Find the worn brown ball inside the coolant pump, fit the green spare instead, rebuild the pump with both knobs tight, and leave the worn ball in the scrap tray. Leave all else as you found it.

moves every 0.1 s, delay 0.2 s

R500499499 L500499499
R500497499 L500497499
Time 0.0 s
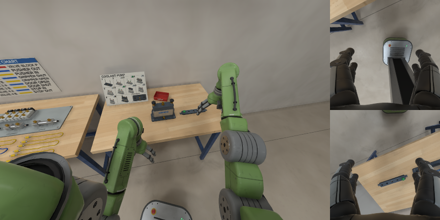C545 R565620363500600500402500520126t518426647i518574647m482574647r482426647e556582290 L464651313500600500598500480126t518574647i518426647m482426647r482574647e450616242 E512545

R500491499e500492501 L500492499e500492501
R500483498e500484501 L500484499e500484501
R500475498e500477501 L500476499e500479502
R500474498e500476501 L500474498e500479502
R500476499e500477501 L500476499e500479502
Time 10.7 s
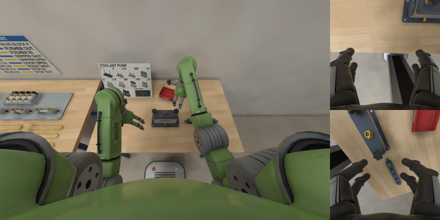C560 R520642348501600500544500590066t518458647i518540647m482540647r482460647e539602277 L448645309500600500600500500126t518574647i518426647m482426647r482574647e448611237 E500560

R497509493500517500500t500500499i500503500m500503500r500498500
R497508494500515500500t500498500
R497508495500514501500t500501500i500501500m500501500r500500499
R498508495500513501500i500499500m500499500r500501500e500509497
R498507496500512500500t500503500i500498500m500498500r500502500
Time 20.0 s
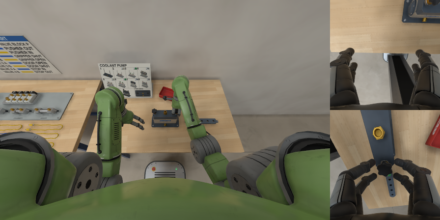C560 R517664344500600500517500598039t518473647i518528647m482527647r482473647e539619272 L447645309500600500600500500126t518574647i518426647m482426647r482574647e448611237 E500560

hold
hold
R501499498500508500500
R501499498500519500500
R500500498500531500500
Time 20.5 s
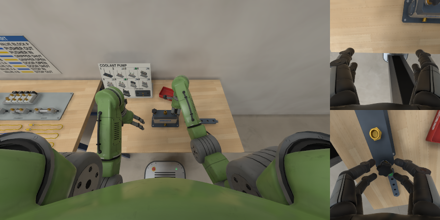C560 R517664344500600500524500597039t518473647i518527647m482527647r482473647e539619272 L448645309500600500600500500126t518574647i518426647m482426647r482574647e448611237 E500560

R500500499501540500500
R500500499501545500500e501495499
R501499499500546500500
R501499499500545500500
R501499499500544500500
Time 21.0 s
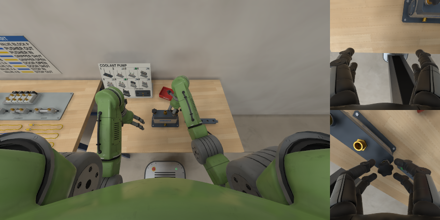C560 R517664344501600500579499561039t518473647i518527647m482527647r482473647e539616271 L448645309500600500600500500126t518574647i518426647m482426647r482574647e448611237 E500560

R501500498500535500500
R500500498500525500500
R500500499501513500500e500502500
hold
hold
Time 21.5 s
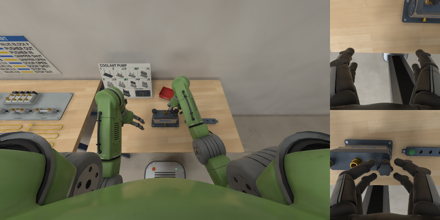C560 R517664344500600499600500502039t518473647i518527647m482527647r482473647e539612271 L448645309500600500600500500126t518574647i518426647m482426647r482574647e448611237 E500560

R500499499500500500500
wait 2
Rt500503500i500497500m500497500r500503500
Rt500505500i500495500m500495500r500505500
Rt500505500i500495500m500495500r500505500
Rt500505500i500495500m500495500r500505500
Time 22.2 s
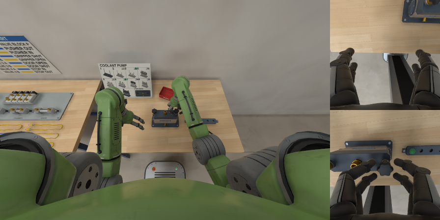C560 R517664344501600500600499501036t518474647i518526647m482526647r482474647e539612271 L448645309500600500600500500126t518574647i518426647m482426647r482574647e448611237 E500560

Rt500505500i500495500m500495500r500505500
Rt500505500i500495500m500495500r500505500
Rt500505500i500495500m500495500r500505500
Rt500505500i500495500m500495500r500505500
Rt500499500i500494500m500495500r500506500
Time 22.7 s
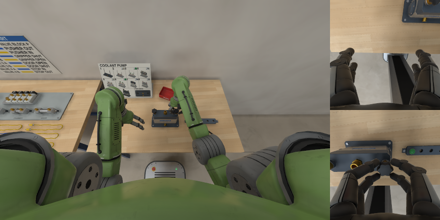C560 R517664344501600500600499501020t518482647i518519647m482518647r482482647e539612271 L448645309500600500600500500126t518574647i518426647m482426647r482574647e448611237 E500560

Rt500498500i500500499m500495500r500506500
Rm500495500r500506500
Ri500502500m500495500r500506500
Rm500499499r500506499
R501499500500499500500r500504499
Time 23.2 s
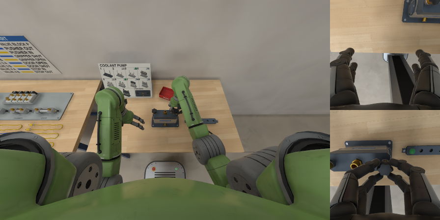C560 R517664344500600500600500501018t518482647i518517646m482512647r482488647e539612271 L448645309500600500600500500126t518574647i518426647m482426647r482574647e448611237 E500560

R501499501500493500500t500505498i500494498m500493497r500507497
R500499501500486500500t500509497i500488496m500487495r500513494
R500499500500476500500t500511496i500485494m500483493r500516492
R500498501501466501500t500510496i500484493m500483492r500517491
R499498501500457501500m500485493
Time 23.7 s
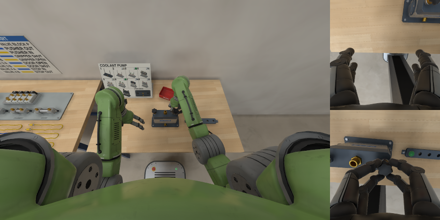C560 R517664344501600499599499515013t519487645i518516646m482508646r482492647e539613271 L447645309500600500600500500126t518574647i518426647m482426647r482574647e448611238 E500560

R499497501500453500500r500516492
R498497501501450500500i500485494r500516492e499510503
R498497501501449501500t498508497
R498496501500449501500
R498496500500450501500i500485494r500516492
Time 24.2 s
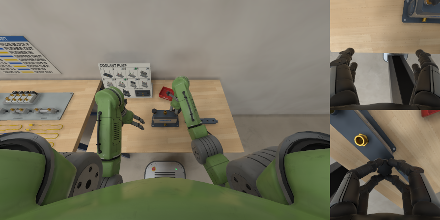C560 R517664343501600500556500583009t520489645i518514646m482504644r482494646e539616271 L447645309500600500600500500126t518574647i518426647m482426647r482574647e448611237 E500560

R498496500501449500500t498508497m500488495
R497496499501449500500e499511502
R497496499500449501500r500517492
R497496498500449501500
R497496497500449501500e500499500
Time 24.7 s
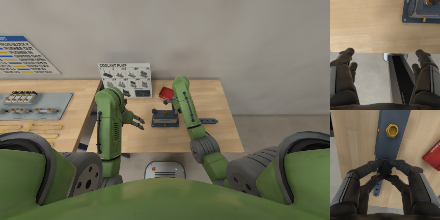C560 R517664343501600500468500595008t520489645i518513646m482504645r482494647e538621272 L447645309500600500600500500126t518574647i518426647m482426647r482574647e448610236 E500560

R497496497500449501500t498509497i500484493m500487494r500517491
R498497497500449501500e500498500
R499497496500448500500
R499497496500449500500e500499501
R500498496500449500500
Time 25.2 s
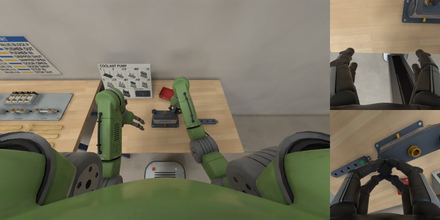C560 R517665343500600501405500532007t520490645i518514647m482504645r482494647e538624272 L447646308500600500600500500126t518574647i518426647m482426647r482574647e448611236 E500560

R500498496500449500500t498509496i500483493m500486493r500518491e500499501
R501497496499449500500
R501497497499449500500e500496501
R502497497500449500500
R502497497500450500500e500498501
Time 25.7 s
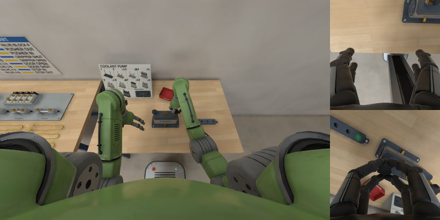C560 R517666343500600500418500443007t520490646i518513647m482504645r482494647e539625272 L448647308500600500600500500126t518574647i518426647m482426647r482574647e448612236 E500560

R502497497500449500500
R502497498500449499500e500498501
R502497499500451499500e500496501
R502497499500455500500
R503497499500461500500e500497501
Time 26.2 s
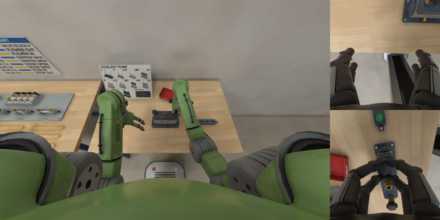C560 R517667343500600500496500400007t520490646i518513647m482503645r482494647e539627272 L448649309500600500600500500126t518574647i518426647m482426647r482574647e448614236 E500560

R503497500500470500500
R502497500501479499500
R502497500501489499500
hold
hold
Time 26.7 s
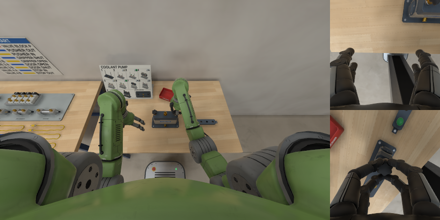C560 R517668343500600500550500413007t520490646i518513647m482503645r482494647e539627273 L448649309500600500600500500126t518574647i518426647m482426647r482574647e449614237 E500560

R502495501500500500500t499509496m500486493 L501497499
Rt499499501i500493498m500497499r500507497
Rt499478506i500517504m500524507r500480505
Rt499458507i500545504m500552507r500451505
R502496500t499447502i500555500m500555504r500443502
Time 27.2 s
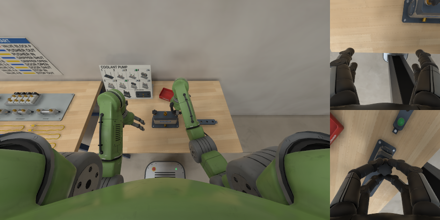C560 R517668343500600499551499414009t520489646i518514647m482504646r482494648e539626273 L448649309500600500600500500126t518574647i518426647m482426647r482574647e448614237 E500560

Rt499462496i500538497m500549494r500458497
Rt499477494i500523494r500472493
Rt499489496
Rm500506498
hold
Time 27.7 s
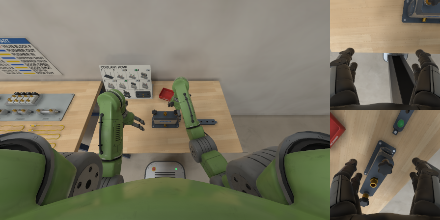C560 R517667344500600499551500414124t519429648i518570648m482570648r482432649e538626273 L448649309500600500600500500126t518574647i518426647m482426647r482574647e448614237 E500560

Ri500499500m500499500r500499499
R500500499500505500500t500503500r500501500
R500500499500514500500t500506501i500493502m500493502r500507502
R500500499500526500500t500502500i500498500m500498500r500502500
R500499499500538500500t500504499i500496499m500496499r500504499
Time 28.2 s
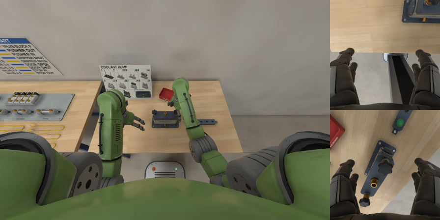C560 R517667344500600499546499411126t518428647i518572647m482572647r482427647e538626273 L448649309500600500600500500126t518574647i518426647m482426647r482574647e448614237 E500560

R501499499500547500500t500508499i500492499m500492499r500507499
R501499499501551500500t500504500i500498500m500498500r500501500
R501500499500552500500t500505501i500492502m500492502r500508502
R500499499500552500500t500501500i500496500m500497500r500503500
R500499499500553500500t500507499i500491499m500491499r500509499
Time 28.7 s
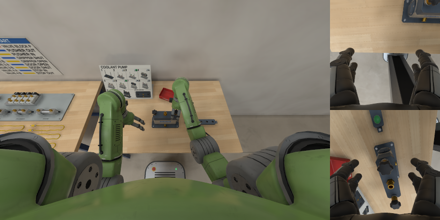C560 R517667344500600500470500405112t518436647i518564647m482564647r482434647e539622272 L448649309500600500600500500126t518574647i518426647m482426647r482574647e448614237 E500560

R500499499500553500500t500509500i500492499m500492499r500507499
R501499498500552500500t500509500i500490499m500490499r500509499e500495499
R501499499500552500500t500507500i500495500m500491500r500510500
R501499499500553500500t500506500i500492500m500489500r500511500
R501499499500553500500t500506500m500495500r500510500
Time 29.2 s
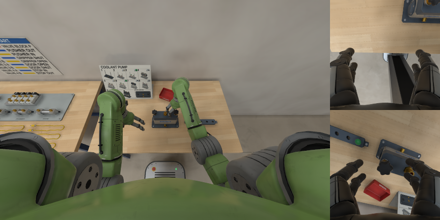C560 R517666343500600500404500471088t518447647i518551647m482551647r482447647e539618271 L448649309500600500600500500126t518574647i518426647m482426647r482574647e448613237 E500560

R500500499500552500500t500507500i500490500m500495500r500510500
R500500499500552500500t500508500i500495500m500495500r500505500
R500499499500552500500t500508500i500491500m500489500r500505500
R500499498501553500500t500507500i500495500m500495500r500505500
R500500498501553500500i500495500m500495500r500505500e500500499
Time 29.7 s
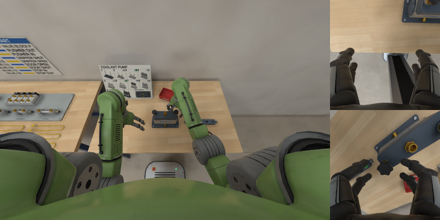C560 R517667344500600500423500563068t518457647i518541647m482541647r482460647e539613270 L448649309500600500600500500126t518574647i518426647m482426647r482574647e448613237 E500560

R500499499500552500500t500505500i500495500m500496500r500505500
R500498500500552500500t500501500i500498500m500498500r500502500e499501502
R500498500500553500500t500506499i500492499m500492499r500508499
R500500499500553500500t500503500i500499500m500499500r500501500e500502500
R501499499500553500500t500505499i500494499m500493499r500507499
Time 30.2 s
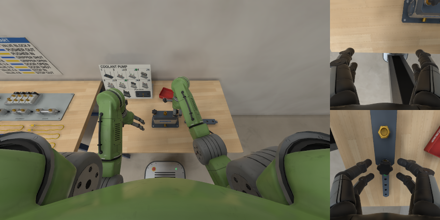C560 R517665344500600500509500600054t518464647i518534647m482534647r482466647e539610270 L448647309500600500600500500126t518574647i518426647m482426647r482574647e448612237 E500560

R501500499500553500500t500499500i500502500m500502500r500498500e500502500
R500499499501553500500t500499500
R500500499501551500500e500503500
R500499499500549500500
R500499499500541500500
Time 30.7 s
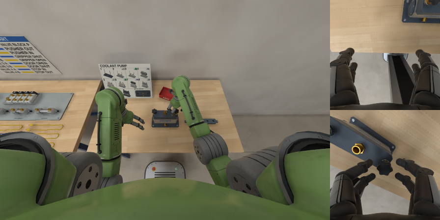C560 R517663344500600500588500548049t518467646i518532646m482532646r482468646e539608270 L448645309500600500600500500126t518574647i518426647m482426647r482574647e448611237 E500560

R501499499500530500500
R501500499500518500500e500501500
hold
R500500499500501500500
hold
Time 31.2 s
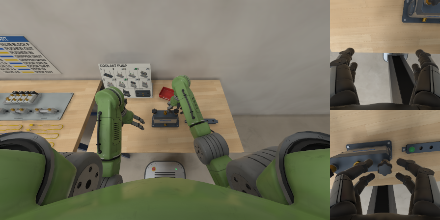C560 R517663344500600500600500493049t518467646i518533646m482533646r482468646e539607270 L448645309500600500600500500126t518574647i518426647m482426647r482574647e448611237 E500560

hold
R500499499
hold
R500501499
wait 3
R500502501t500502500i500497500m500497500r500503500 L500503499
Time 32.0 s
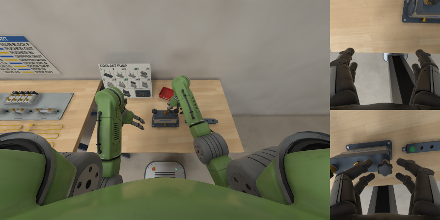C560 R517664344500600500600500493049t518467646i518533646m482533646r482468646e539607271 L448645309500600500600500500126t518574647i518426647m482426647r482574647e448611237 E500560

R500503504t500506499i500492499m500492499r500508499
R500502506501501500500t500501500i500498500m500498500r500502500
R501500507t500505499i500493499m500493499r500508499e499504506 L500499499
R501500506t500499501i500502501m500502501r500498501
R500500504
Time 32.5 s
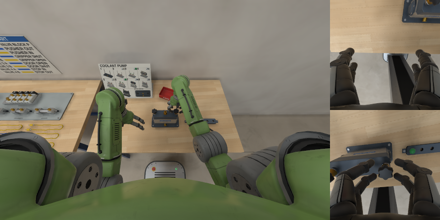C560 R517665346500600500600500492042t518471646i518528646m482528646r482472646e539607272 L447646309500600500600500500126t518574647i518426647m482426647r482574647e448611237 E500560

R500500502
Rr500498500
hold
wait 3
R500498499
R500497499
